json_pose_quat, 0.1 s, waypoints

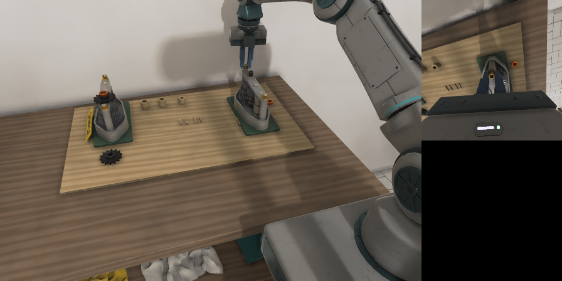R 749 40 152, 0 0 -100, -20 -98 0, 12. Base. Camera -132 403 613, 74 -20 -64, -27 -96 -1
{"arm": {"position": [0.749, 0.040, 0.152], "rotation": [0.001, 0.995, -0.103, 0.000], "gripper": 0.012}, "base": [0.000, 0.000, 0.000]}

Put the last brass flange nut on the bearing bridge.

{"arm": {"position": [0.749, 0.040, 0.147], "gripper": 0.000}}
